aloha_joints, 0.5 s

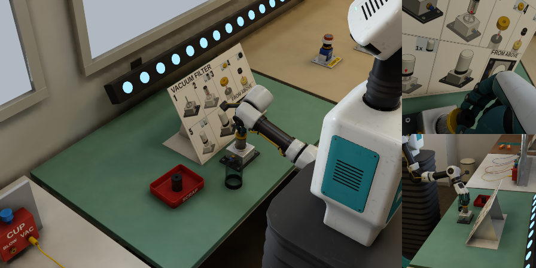R joints 15 4 90 -20 -76 41, 509 -318 130, 1 1 -100, 76 -65 0, 19, tips 16 31 124, 22 65 126, 4 64 126, -13 57 122, -28 59 109. Torso joints 453. Base. Camera -227 793 1161, 50 -60 -62, -77 -64 0
[0.256, 0.066, 1.575, -0.342, -1.324, 0.711, 0.19, 0.016, 0.031, 0.124, 0.022, 0.065, 0.126, 0.004, 0.064, 0.126, -0.013, 0.057, 0.122, -0.028, 0.059, 0.109, 0.453, 0.000, 0.000, 0.000]

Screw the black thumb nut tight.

[0.610, -0.038, 0.989, -0.654, -1.802, 1.843, 0.04, 0.017, 0.046, 0.119, 0.021, 0.054, 0.123, 0.004, 0.057, 0.124, -0.013, 0.057, 0.122, -0.028, 0.059, 0.109, 0.453, 0.000, 0.000, 0.000]
